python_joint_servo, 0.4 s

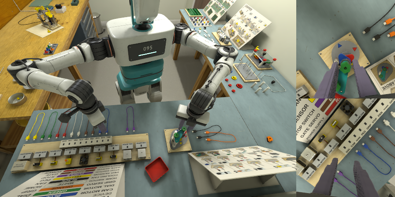R joints 106 69 -93 116 -80 98 120, 392 -321 195, 0 0 -100, -96 -29 0, 36. L joints 95 17 -93 77 95 -90 -160, 520 65 140, 0 0 -100, 64 77 0, 33. Torso joints 368. Base. Camera 709 -224 782, -54 23 -81, 36 93 2
right.servo_j([1.851, 1.208, -1.622, 2.018, -1.394, 1.716, 2.095])
right.gripper.move(0.036)
left.servo_j([1.658, 0.297, -1.618, 1.337, 1.657, -1.573, -2.797])
left.gripper.move(0.033)
torso.move(0.368)
base.move(0.000, 0.000, 0.000)

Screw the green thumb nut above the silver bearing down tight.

right.servo_j([1.848, 1.208, -1.624, 2.019, -1.397, 1.712, 2.095])
left.servo_j([1.657, 0.298, -1.621, 1.337, 1.660, -1.568, -2.083])
torso.move(0.369)
